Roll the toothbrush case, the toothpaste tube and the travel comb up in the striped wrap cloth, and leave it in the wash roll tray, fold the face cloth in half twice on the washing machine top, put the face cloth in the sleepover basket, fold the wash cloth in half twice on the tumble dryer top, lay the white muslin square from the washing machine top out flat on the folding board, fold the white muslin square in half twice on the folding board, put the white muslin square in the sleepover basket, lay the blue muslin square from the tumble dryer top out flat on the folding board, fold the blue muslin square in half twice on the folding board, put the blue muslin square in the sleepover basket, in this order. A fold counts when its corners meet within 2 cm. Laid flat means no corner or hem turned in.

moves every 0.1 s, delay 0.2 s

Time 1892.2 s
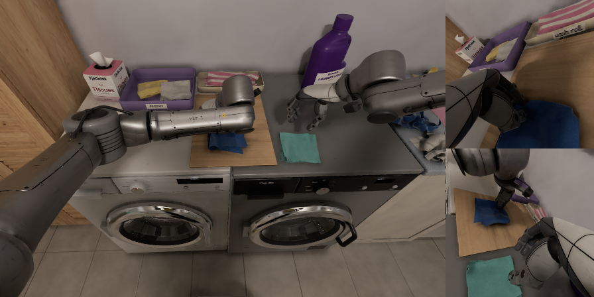C549 R559608370496600504429494570039t514523634i525579635m507578635r489579632e628513294 L494631389501600500570500428001t518454631i525438634m507436634r489439632e433580328 E500549

Lt500492497m500504499
Lt500493497r500501500
Lt500494498i499506498
Lt500489495i499509497m499505498
Lt501487495
Lt501487495i498510497m500505498
Lt501487495
Lt501487494m500506498r500501500
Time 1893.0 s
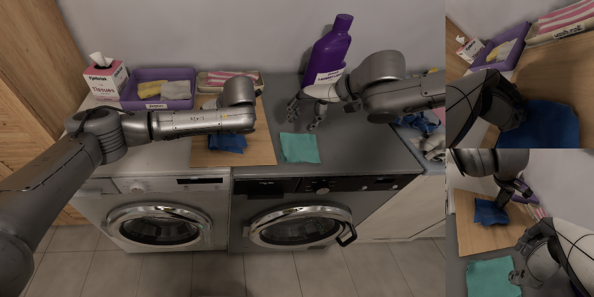C549 R559608370496600504429494570039t514523634i525579635m507578635r489579632e628513294 L494631389500600500570500428000t518453632i525438635m506437635r489440632e433580328 E500549

L499501499t501486494
Lt501486494
Lt501486494i499511496
L499501498t501486494
L499498499t501486494
L499495499499500499500t501486494
L498492499498500498500t501486494
L498490499498500498500t501486494
L498490500498500498500t501486494
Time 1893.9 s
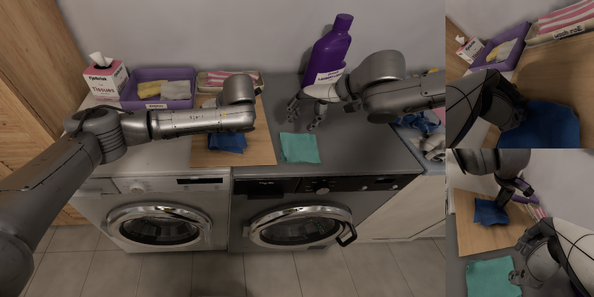C549 R559608370496600504429494570039t514523634i525579635m507578635r489579632e628513294 L494630389501600499570499428000t518453632i525439635m506437635r489441632e433580328 E500549

L498491501498500498500t501486494
L498491501498500498500t501486494
L497491500498500498500t501486494
L497490499498500498500t501486494
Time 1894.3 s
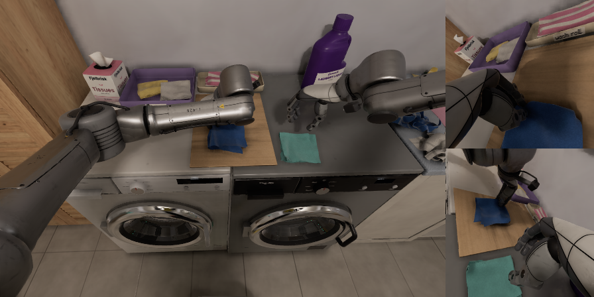C549 R559608370496600504429494570039t514523634i525579635m507578635r489579632e628513294 L494626389504600496570494428000t518453632i525439635m506437635r489441632e432578328 E500549

L498490500498500498500t501486494
L498493500t501486494
L499496499499500499500t501486494
L499498499t501486494
